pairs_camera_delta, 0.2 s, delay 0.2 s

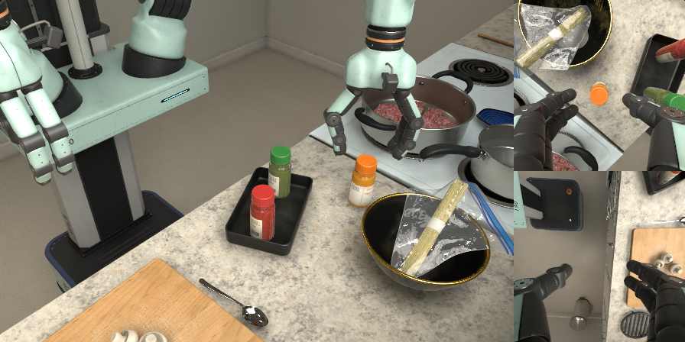R -316 -32 627, 0 78 63, 71 44 -55, 91, tips 0 -58 176, 15 56 178, -15 56 178. L 201 -47 793, 0 86 52, -100 1 -2, 78, tips 0 51 177, 15 -49 178, -15 -49 178. Camera 597, 1 -78 -63

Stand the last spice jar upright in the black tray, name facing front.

R: position x=-1 y=+5 z=+4 rotation rx=-0.1 ry=-0.2 rz=+0.3 grip=+1 thumb thumb_x=+0 thumb_y=+0 thumb_z=+0 index index_x=+0 index_y=+0 index_z=+0 middle middle_x=+0 middle_y=+0 middle_z=+0 | L: position x=+0 y=+0 z=+0 grip=+1 thumb thumb_x=+0 thumb_y=+0 thumb_z=+0 index index_x=+0 index_y=+0 index_z=+0 middle middle_x=+0 middle_y=+0 middle_z=+0
